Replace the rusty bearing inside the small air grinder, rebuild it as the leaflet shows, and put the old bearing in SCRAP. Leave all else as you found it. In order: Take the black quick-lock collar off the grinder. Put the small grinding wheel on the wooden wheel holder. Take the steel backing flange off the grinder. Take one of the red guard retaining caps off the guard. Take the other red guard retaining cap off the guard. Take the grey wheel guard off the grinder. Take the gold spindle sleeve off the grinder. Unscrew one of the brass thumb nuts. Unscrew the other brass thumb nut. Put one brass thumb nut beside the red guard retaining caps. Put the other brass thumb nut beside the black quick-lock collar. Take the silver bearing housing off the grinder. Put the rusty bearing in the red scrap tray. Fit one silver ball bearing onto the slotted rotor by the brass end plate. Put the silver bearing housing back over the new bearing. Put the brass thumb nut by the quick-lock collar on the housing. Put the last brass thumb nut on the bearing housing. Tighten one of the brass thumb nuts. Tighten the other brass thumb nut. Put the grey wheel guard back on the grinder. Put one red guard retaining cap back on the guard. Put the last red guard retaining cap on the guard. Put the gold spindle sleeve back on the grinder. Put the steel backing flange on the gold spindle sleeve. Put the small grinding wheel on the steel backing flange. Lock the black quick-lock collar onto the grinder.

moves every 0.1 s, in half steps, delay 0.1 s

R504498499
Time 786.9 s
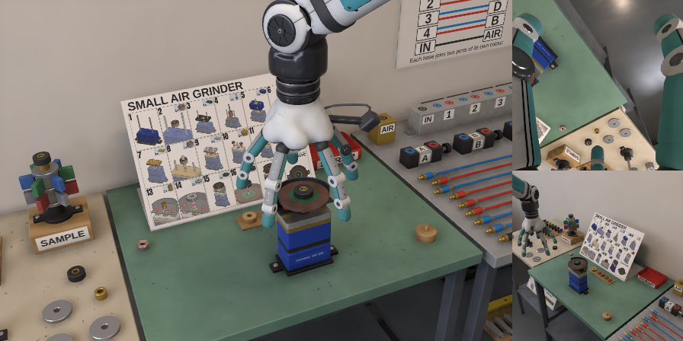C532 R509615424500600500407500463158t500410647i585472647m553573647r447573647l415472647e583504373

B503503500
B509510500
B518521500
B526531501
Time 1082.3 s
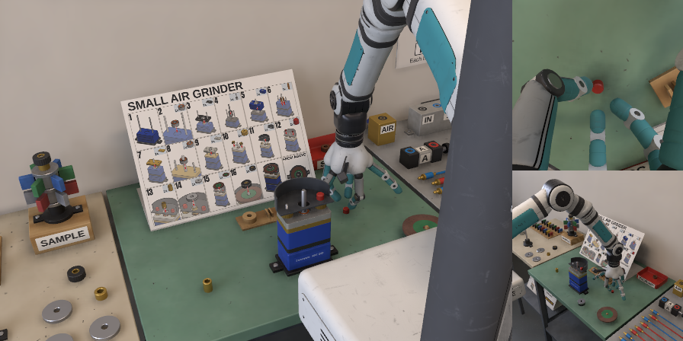C532 R541683512500600500464500593028t500478647i613464629m513518647r487518647l389464630e552543446

R502498499
R502502499
R501514497
R500524496502502499500
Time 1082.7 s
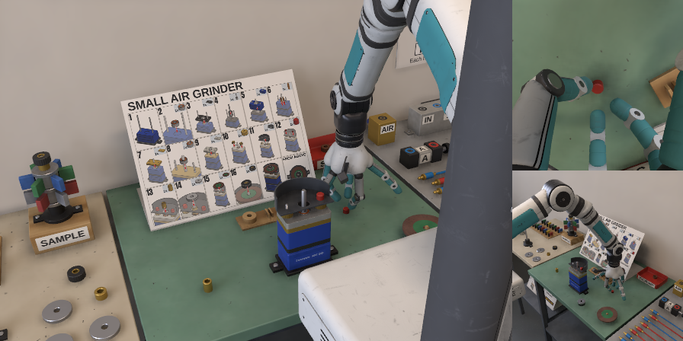C532 R541684512500600500464500593028t500478647i613464629m513518647r487518647l389464630e552544446

R500526496
R501520497
R501512497
hold
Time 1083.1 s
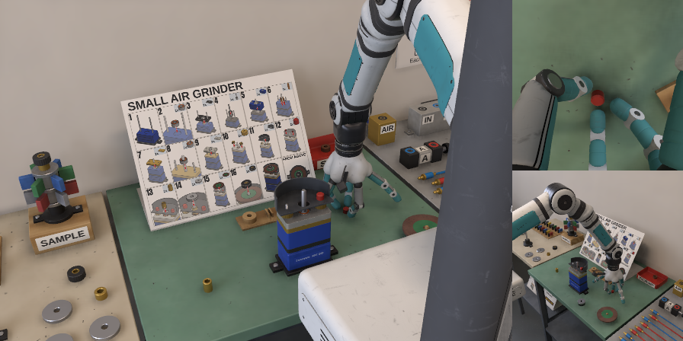C532 R541689512500600500465500594028t500478647i613464629m513518647r487518647l389464630e551547447

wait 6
Rt500504500m498497500r502497500l499499499
Rt500507500m496494500r504494500
Rt500510500m494492500r506492500
Rt500506500m497495500r503496500
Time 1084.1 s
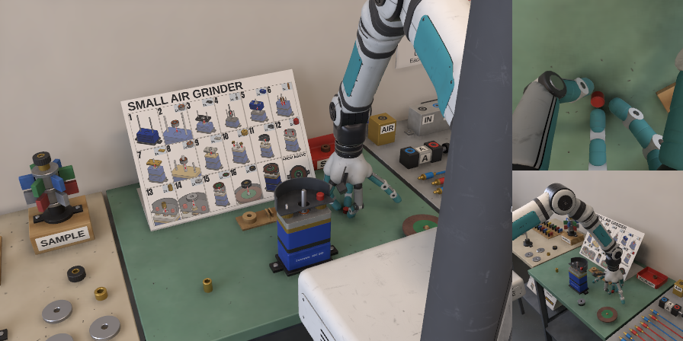C532 R541689512500600501465500594020t500482647i613464629m511515647r489515647l388463629e551547447

R499498498t500506500m496495500r503495500
Rt500503498m498498498r502498498
R501498497t500507496i498500502m496495496r504495496l501501502
Rt500510493i494502505m495492494r506492494l504502504
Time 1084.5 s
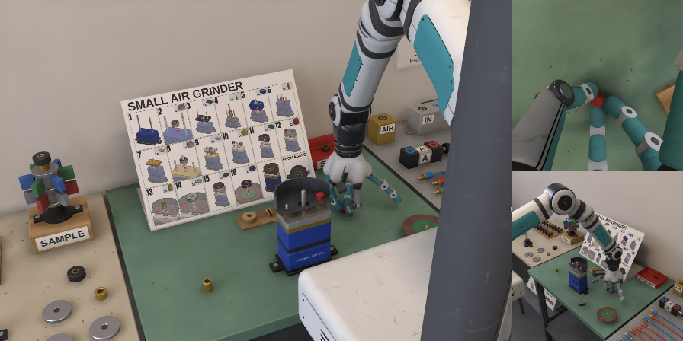C532 R541689512500600501465500594012t500487647i613464629m508511647r491512647l388463629e551547447

Ri493502506l506502505
Ri494502505l506502505
R502488499i494502505m494493495l506502505
R501470497i494502505l506502505
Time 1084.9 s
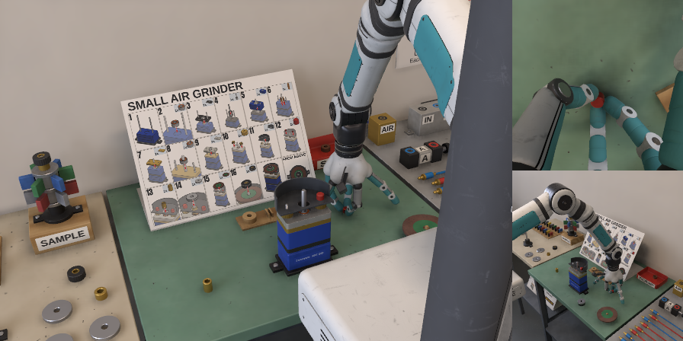C532 R541688511500600500465500594010t500488646i606466635m508511646r492511646l393465634e551546447

R501446497500488500500i494502504l506502504
R499426498500464500500i495502504l506502504
R499408496498442501500i497501502l506502504
R495396493498426501500i496501502l507502504
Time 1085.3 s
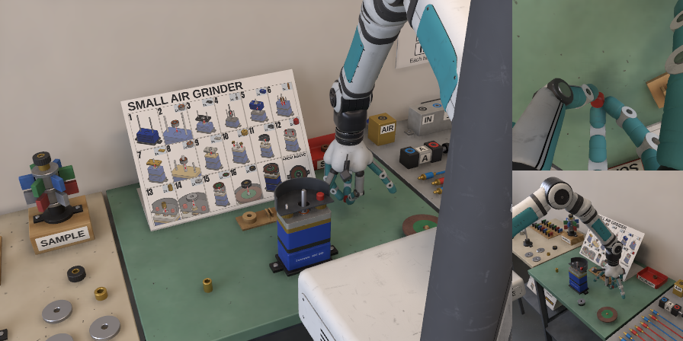C532 R541673511500600500444500583010t500488646i600468640m508511646r492511646l401468640e552536442

R493394488500416500500i499500500l507502504
R489398483499410498500
R485404478499408498500l505502503
R478410472498410501500
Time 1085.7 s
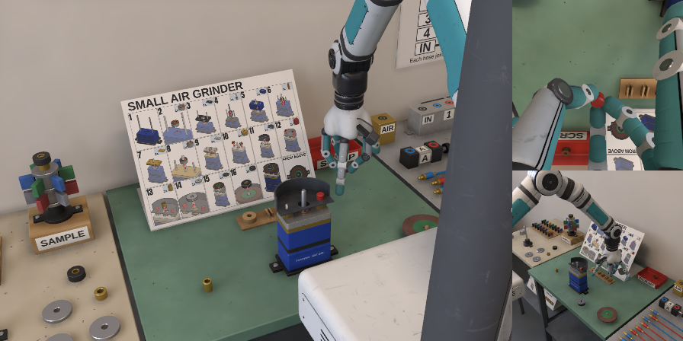C532 R539654509500600501408500540010t500488646i594469644m508511646r492511646l407470643e552522432

R472420462498410501500
R464432452500410500500
R455448442500410500500
R448466435500408500500
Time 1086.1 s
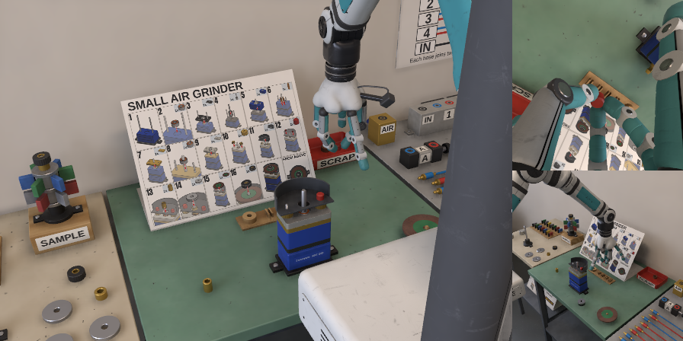C532 R530637498500600501406500466010t500488646i594469644m508511646r492511646l410471645e550511420

R444484430497408499500
R440498427497410499500
R439510423498410501500
R437518419501412502500
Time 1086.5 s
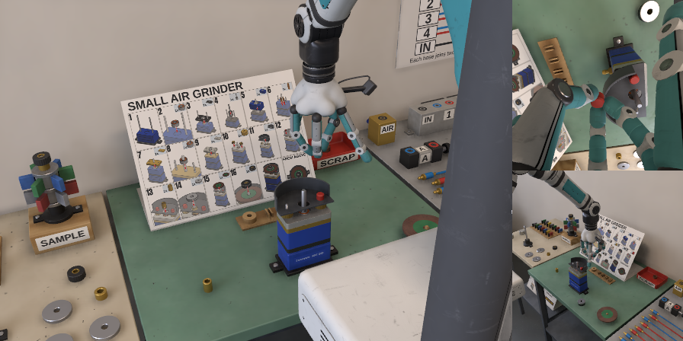C532 R519636485501600500441500419010t500488646i594469644m508511646r492511646l410471645e546507412

R441524422501418502500
R449530432498430501500
R464534452498450501500
R481534475499470503500
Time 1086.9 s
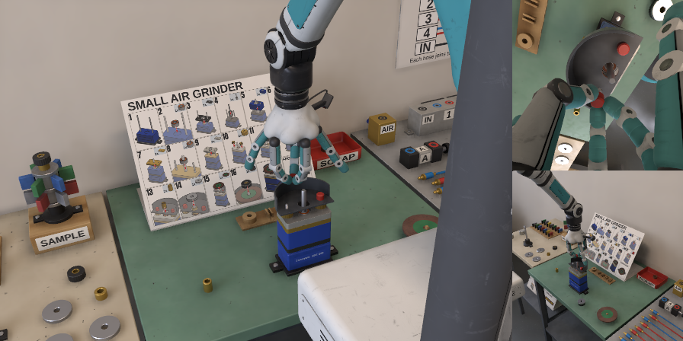C532 R506642470501600500494500400010t500488646i594469644m508511646r492511646l410471645e540506408

R496524491501486502500
hold
R504500499
hold
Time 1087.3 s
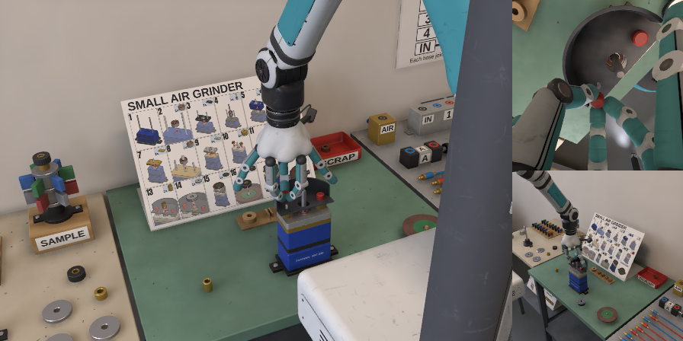C532 R505646468500600500503500400010t500488646i594469644m508511646r492511646l410471645e539507409

hold
R502498499
Ri503499498r505492495l498499498
Rl496498498
Rl494498497
Ri503499498l494498496
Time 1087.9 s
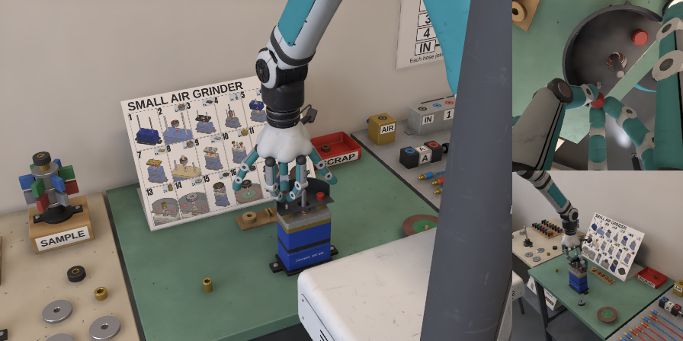C532 R505646468500600500503500400010t500488646i594469644m508511646r492511646l407470643e539507409

hold
Rl496499497
Rl494498496
Rl494498496
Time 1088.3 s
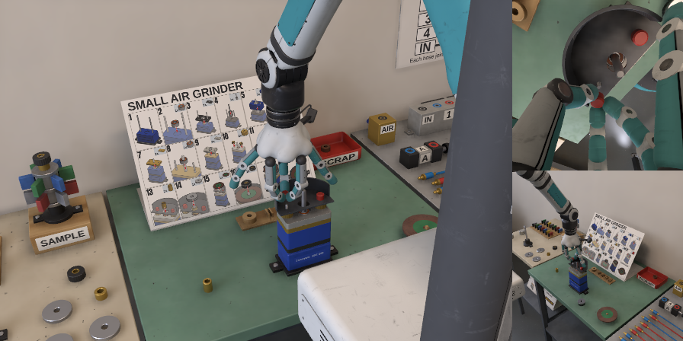C532 R505646468500600500503500400010t500488646i594470644m508511646r492511646l402468640e539507409

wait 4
R504498499
hold
hold
R506500500498500501500i507498496l491497492
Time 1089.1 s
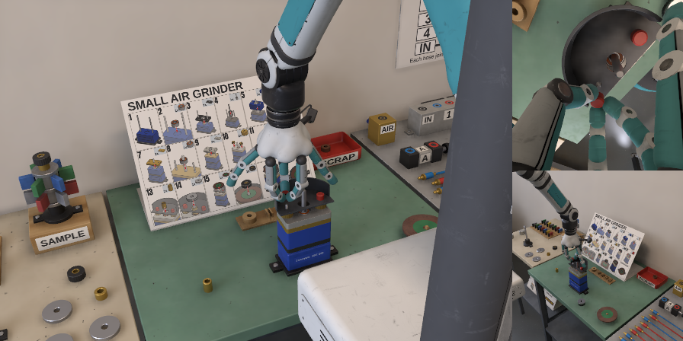C532 R505646468500600500503500400010t500488646i594470644m508511646r492511646l398467637e539507409

R507504501
R505512502i507498495
R504518499i506498495
R504516499i506498495
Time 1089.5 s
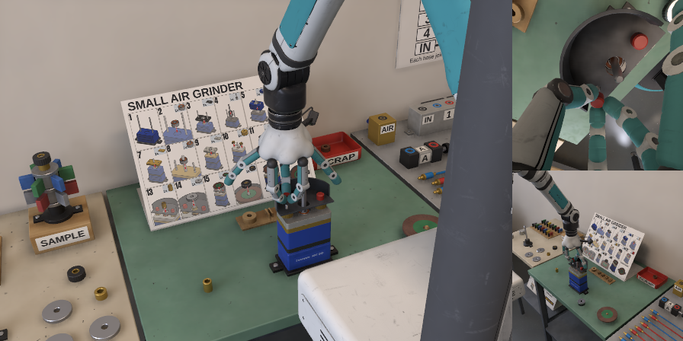C532 R505649468500600499503499400010t500488646i601467639m508511646r492511646l391464631e539508411

R504512499i506498495
R502508499
R502508499
hold
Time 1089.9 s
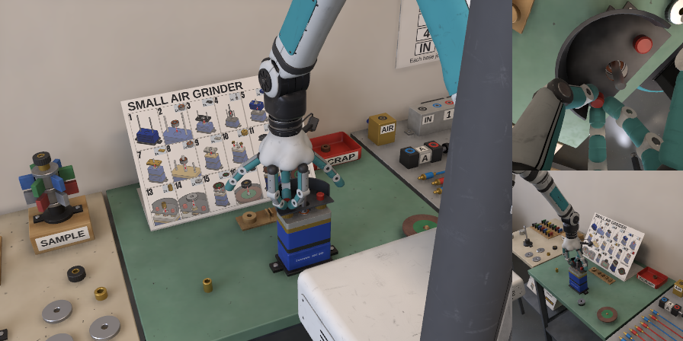C532 R505651468500600499503499400010t500488646i606466635m508511646r492511646l391464631e538510413

hold
hold
Rt500507499i505498495m495493499r505494499
Rt500511499
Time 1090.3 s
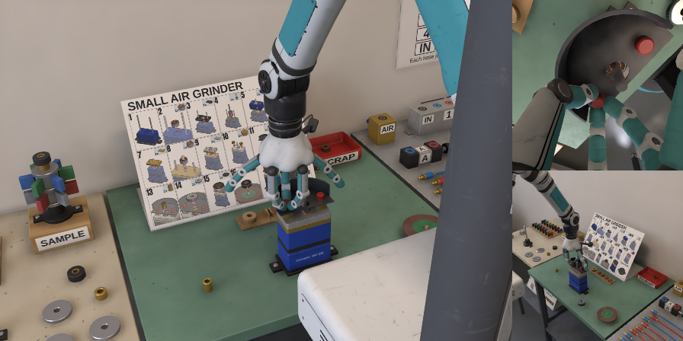C532 R505651468500600499503499400010t500487647i607465634m508511647r492511647l391464631e538510413

hold
Rm495492498r505492497
R503500497m493490496
Rr506491496
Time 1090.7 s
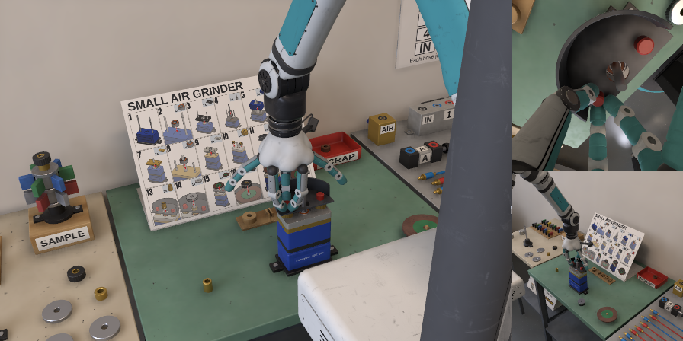C532 R505651468500600499503499400010t500488650i611464630m508511650r492512650l391464631e538510413

hold
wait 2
R504504499
R504508499
R504512499
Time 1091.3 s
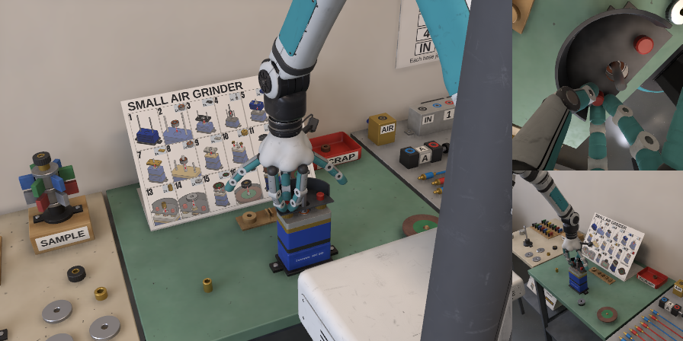C532 R505651468500600499503499400010t500488650i611464630m508511650r492511650l391464631e538510413

R502514499
R502516499
R504520499
hold
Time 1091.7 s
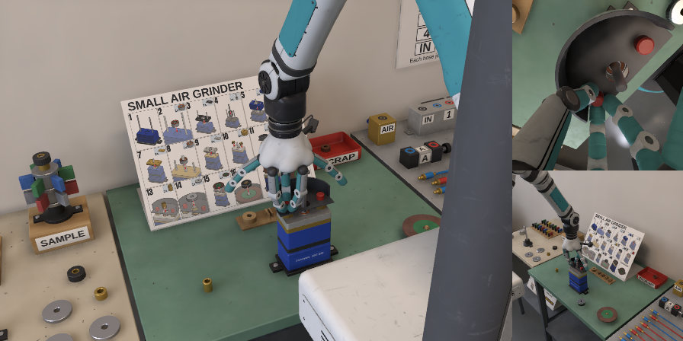C532 R505652468500600499503499400010t500488650i611464630m507510650r491511650l391464631e537510413

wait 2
R502514499
R502510499
R502506499
R504500499
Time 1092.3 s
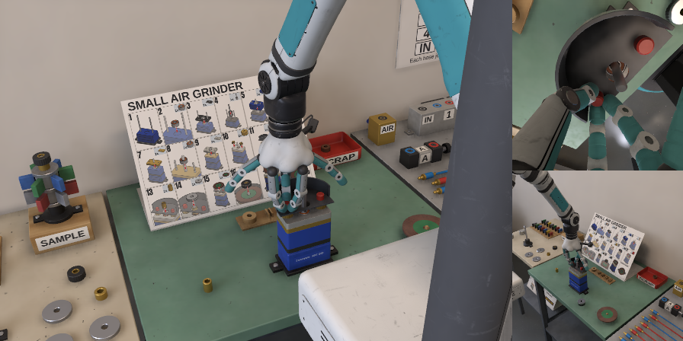C532 R505652468500600499503499400010t500488650i611464630m508510650r491511650l391464631e538510413

R504496499
R504494499
R504494499
hold
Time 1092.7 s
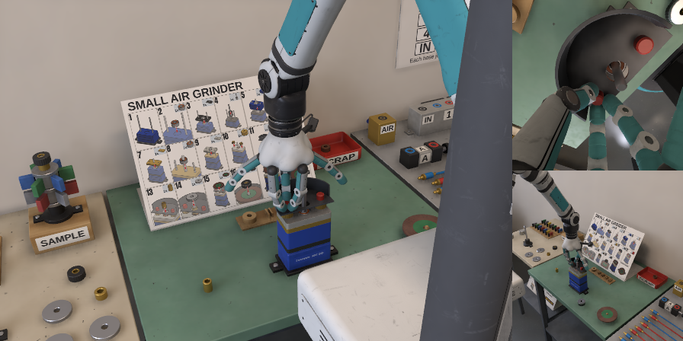C532 R505651468500600499503499400010t500488650i611464630m508510651r491512650l391464631e538510412

hold
Rt500489500m505507501r496506500
Rr495507501
Rt500489500
Rt500489498m505507500r496505499
Rt500497498m504506500r498503499
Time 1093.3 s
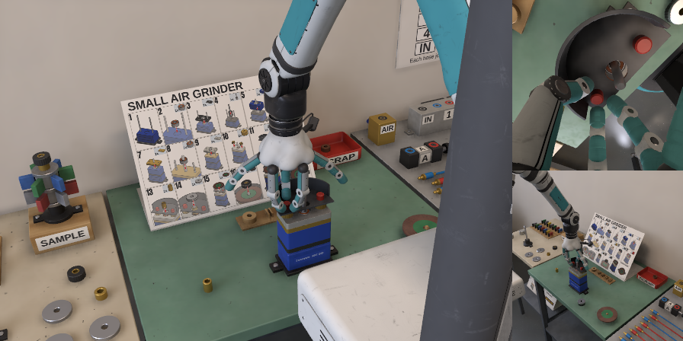C532 R506651468500600499503499400027t500477650i611464630m512516651r487517651l391464631e538509412

Rt500501497m503504499r499502498
Rm501501498r501499497
Rt500503499m499499498
Rm498498497r501499498
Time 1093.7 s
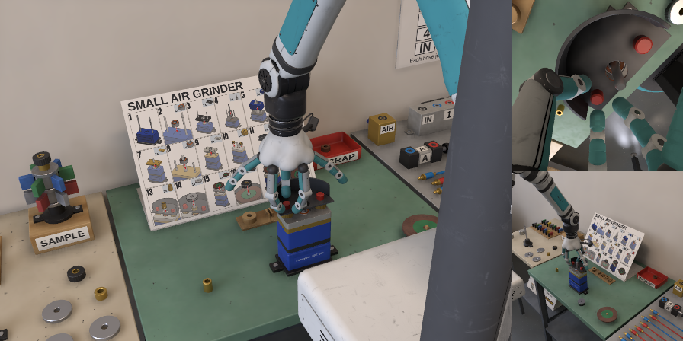C532 R506651468500600499503499400030t500477647i611464630m514519649r487517647l391464631e538509412

hold
Rm499499498
hold
R502496499t500499499i500500501m501501499r499501500l500500501
R502486499t500499500r499502500
R502472499i501500500
R503456497l499500499
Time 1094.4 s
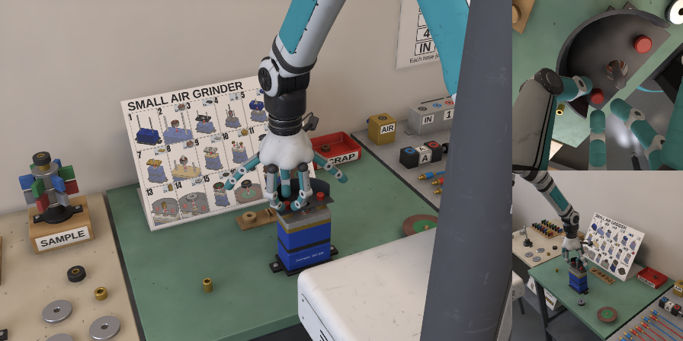C532 R505649468500600499503499400030t500477646i612463630m514519646r487519646l390464631e539508411

R500448496500502500500l497499498
R484460491500512500500
R464484486500524500500
R444514477500542500500
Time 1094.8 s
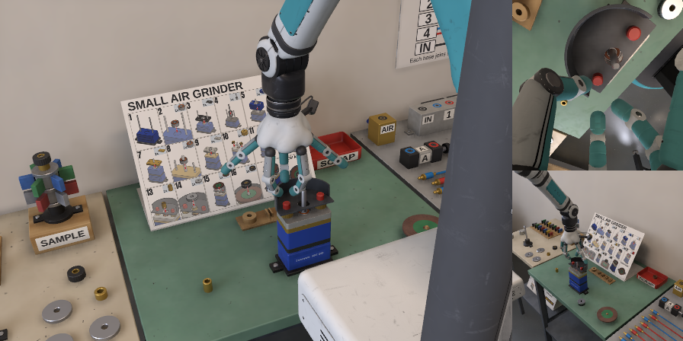C532 R503641467500600500497500400031t500476647i613463629m514519646r486519646l387463629e540505406

R430536470500556500500
R424550466500566500500
R422556467500572500500
R426562467500578500500
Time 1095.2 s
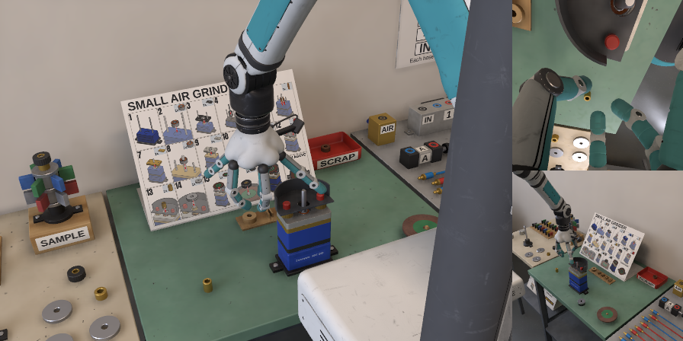C532 R487649461500600500456500410031t500476647i613463629m514519646r486519646l387463629e529511409

R430566470501578502500
R432570471501576502500
R438574473501574502500
R450576477501564502500
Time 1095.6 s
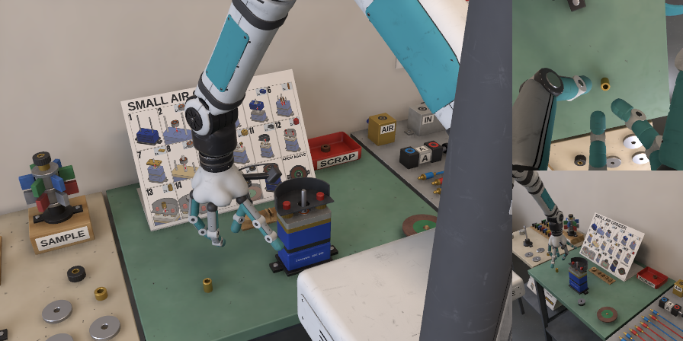C532 R472664455501600500415501448031t500476647i613463629m514519646r486519646l387463629e515522412

R465574484501552502500
R481560490501536502500
R494540496501520502500
R500518500
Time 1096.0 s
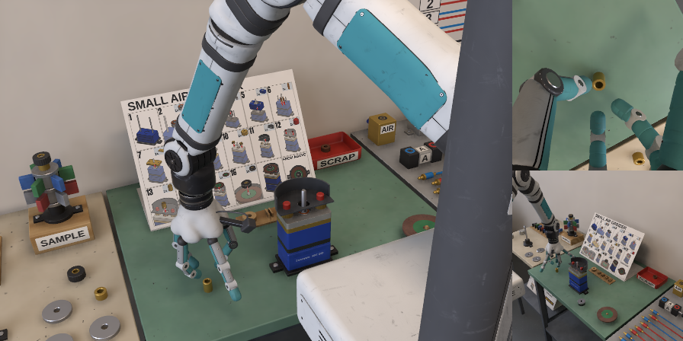C532 R464679452500600500402500481031t500476647i613463629m514519646r486519646l387463629e508532415

R504504499
hold
R504498499500500500500
hold
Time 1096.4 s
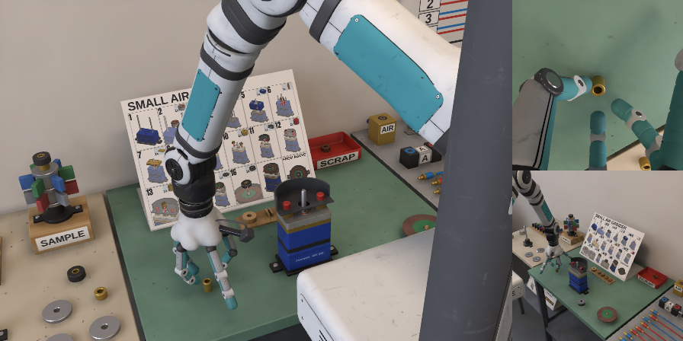C532 R465680452500600500402500481031t500476647i613463629m514519646r486519646l387463629e508532415

R502500499
R502512499
R503524497
R504526499
R502520499
